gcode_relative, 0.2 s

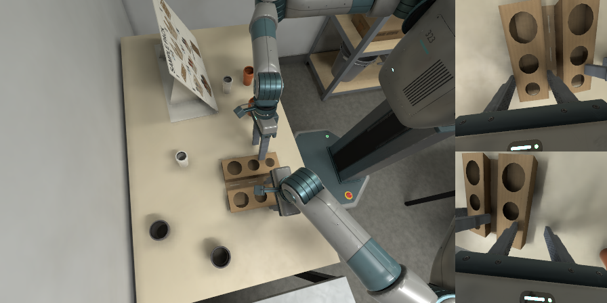R 560 65 37, -1 32 -95, 4 -95 -32, 63. L 552 231 31, 1 -15 -99, 4 -99 15, 72. Camera 765 365 779, -12 -38 -92, -99 15 6

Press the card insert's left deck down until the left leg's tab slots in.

T1 G91 G1 X-0.5 Y0.0 Z-0.5 A0.0 B0.0 C0.0 S62.6
T2 G91 G1 X0.6 Y-7.1 Z1.8 A3.7 B0.2 C-0.1 S62.4
